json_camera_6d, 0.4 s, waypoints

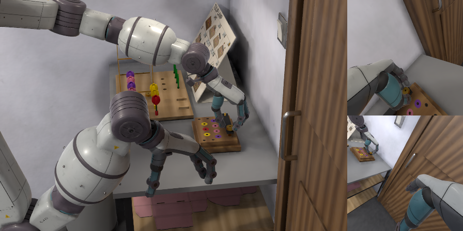R 12 158 1371, 3 87 49, 90 -23 36, 119, tips 21 -13 152, 30 130 154, 6 130 155. L 187 27 1937, 3 87 50, -97 -9 21, 23, tips 21 -35 153, 34 -79 154, 9 -78 154. Base. Camera 1068, -3 -87 -49
{"right": {"position": [0.012, 0.158, 1.371], "rotation": [-0.425, -0.433, 0.795, 0.905, -0.234, 0.356], "gripper": 0.119, "thumb": [0.021, -0.013, 0.152], "index": [0.030, 0.130, 0.154], "middle": [0.006, 0.130, 0.155]}, "left": {"position": [0.187, 0.027, 1.937], "rotation": [-0.229, 0.489, -0.842, -0.973, -0.087, 0.214], "gripper": 0.023, "thumb": [0.021, -0.035, 0.153], "index": [0.034, -0.079, 0.154], "middle": [0.009, -0.078, 0.154]}, "base": [0.000, 0.000, 0.000]}

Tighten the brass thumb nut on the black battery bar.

{"right": {"position": [0.011, 0.158, 1.371], "rotation": [-0.425, -0.432, 0.796, 0.905, -0.234, 0.356], "gripper": 0.119, "thumb": [0.021, -0.013, 0.152], "index": [0.030, 0.130, 0.154], "middle": [0.006, 0.130, 0.155]}, "left": {"position": [0.183, 0.029, 1.937], "rotation": [0.209, 0.481, -0.851, -0.977, 0.130, -0.167], "gripper": 0.023, "thumb": [0.021, -0.035, 0.153], "index": [0.034, -0.080, 0.154], "middle": [0.009, -0.077, 0.153]}, "base": [0.000, 0.000, 0.000]}
